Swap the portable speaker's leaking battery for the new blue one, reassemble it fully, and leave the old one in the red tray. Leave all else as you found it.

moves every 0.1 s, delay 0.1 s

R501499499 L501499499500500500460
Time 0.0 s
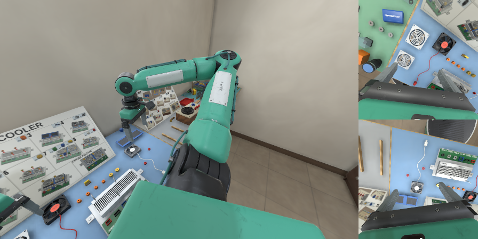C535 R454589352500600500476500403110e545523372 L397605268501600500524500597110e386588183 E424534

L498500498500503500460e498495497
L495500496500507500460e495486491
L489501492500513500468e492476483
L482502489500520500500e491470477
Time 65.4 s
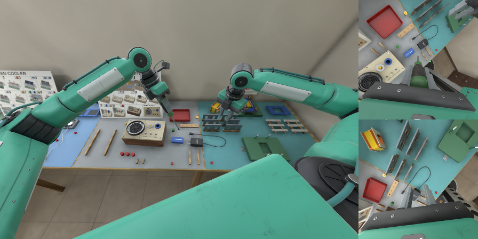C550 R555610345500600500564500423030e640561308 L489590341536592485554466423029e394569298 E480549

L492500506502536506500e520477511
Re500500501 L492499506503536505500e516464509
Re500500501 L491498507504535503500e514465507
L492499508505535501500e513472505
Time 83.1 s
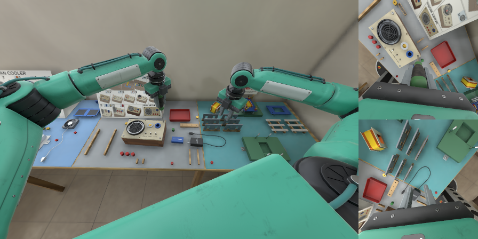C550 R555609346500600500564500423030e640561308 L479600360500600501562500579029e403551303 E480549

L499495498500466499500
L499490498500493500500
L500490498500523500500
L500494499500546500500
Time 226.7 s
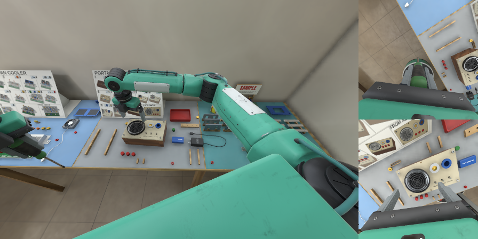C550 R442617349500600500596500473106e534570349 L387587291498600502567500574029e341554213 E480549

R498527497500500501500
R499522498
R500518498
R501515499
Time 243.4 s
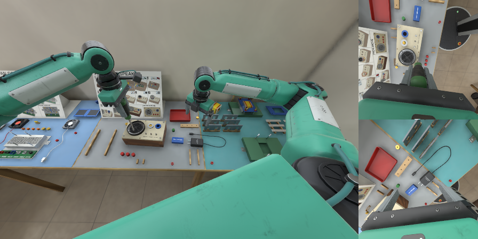C550 R526612346499600500575501434110e617569332 L448588336504600499483500401029e371552282 E480549

R555495498500509499500 L527499520501534500500
R550496498500507500500 L527500520500534500500
R537496498500505500500 L527499519500534500500
R524497498500504499500 L527500519501534500500
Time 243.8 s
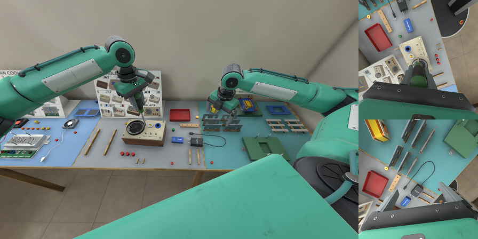C550 R549610345500600500566501425110e636564313 L460588345503600498437500422029e383551292 E480549

R511498498 L526500519501534500500
R503499499 L526500519500534500500
L524499517500531500500e529496513
L521500514501526500500
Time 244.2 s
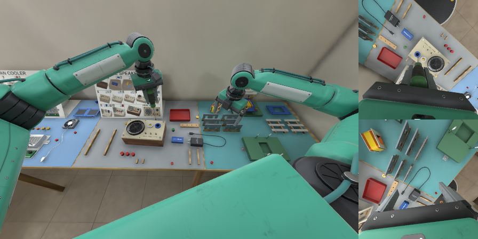C550 R556610345500600500564500423110e640562308 L474588354501600496405500469029e400550302 E480549

L514504509501518499500
L508510505501512499500
L503513502
L501513500500502500500
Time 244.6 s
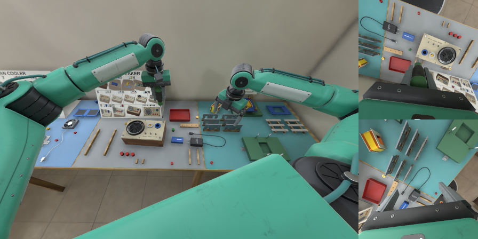C550 R556610345500600500564500423110e640562308 L479591358501600497400501492029e404552303 E480549

L500507498
hold
hold
L499499499
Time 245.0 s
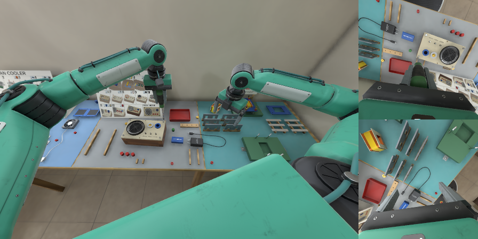C550 R556610345500600500564500423110e640562308 L480594358501600496400501494029e405554304 E480549

hold
hold
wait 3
R498498498 L498498498
R497498498 L497499497
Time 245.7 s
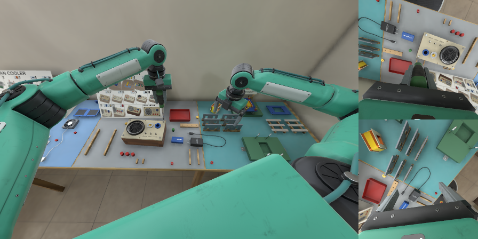C550 R556610345500600500564500423110e640562308 L479595358501600496400501494029e405554304 E480549

hold
L499499498
hold
hold
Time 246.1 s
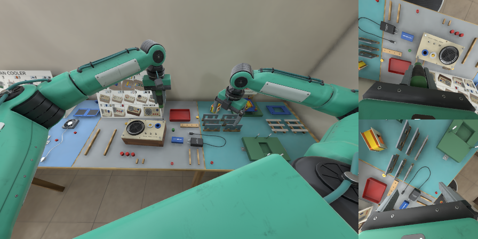C550 R555610345500600500564500423110e640562308 L479595358501600496400501494029e404554303 E480549

hold
R500500499
hold
hold
L498505499500514500500
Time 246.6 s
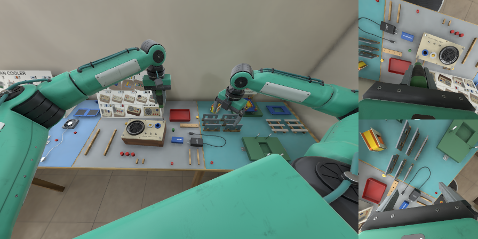C550 R555610345500600500564500423110e640562308 L479595358501600496400501494029e404554303 E480549

L497511500500526500500
R499499499 L498512499500519500500
L499510498500507500500
hold
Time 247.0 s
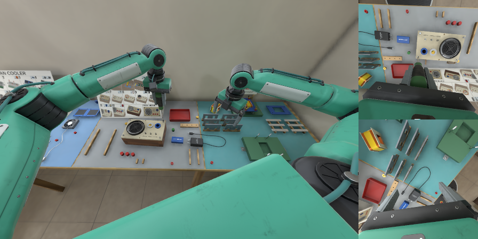C550 R555610345500600500564500423110e640562308 L478598358500600496402501518029e404556303 E480549

hold
hold
hold
L500502499500487500500e501500501
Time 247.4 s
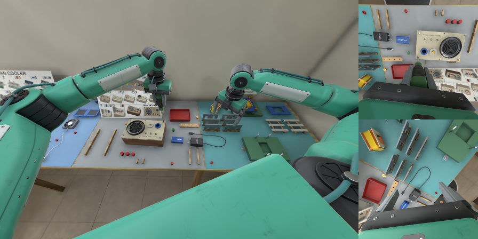C550 R555610345500600500564500423110e640562308 L478599358500600497402501519029e404557304 E480549

L500502498500474500500
L501502498500469500500
L501502499500468500500
L501502499500468499500e501501501
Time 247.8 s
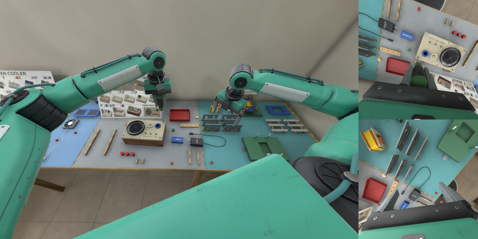C550 R555610345500600500564500423110e640562309 L479599358501600497401500484029e404557304 E480549

L500502499500468499500
L500502499500468499500
L501502499500469500500
L501502499500468500500
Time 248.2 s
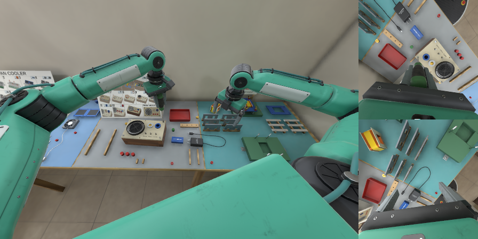C550 R555610345500600500564500423110e640562309 L479599359503600497419501441029e403557303 E480549

L501502499500468500500e500500500
L500502500500468499500
L500502500500468499500
L500502500500468499500
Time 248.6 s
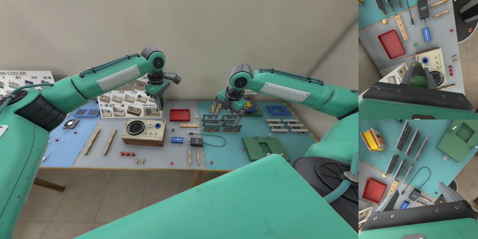C550 R555610345500600500564500423110e640562309 L479599359503600499454500411029e403557303 E480549

L500502500500468500500
L500502500500469500500e500499500
L500502500500469499500
L500502500500468499500
